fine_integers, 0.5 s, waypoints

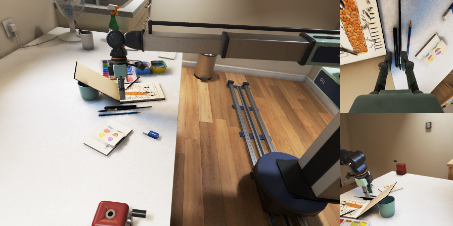R 1053 87 57, -10 31 -94, -29 90 33, 22. Camera 844 788 564, -1 -77 -63, -99 -7 9
105302,8700,5733,4793,-30098,-5066,2237

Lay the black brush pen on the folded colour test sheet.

104976,9637,2344,4788,-30099,-5062,2237
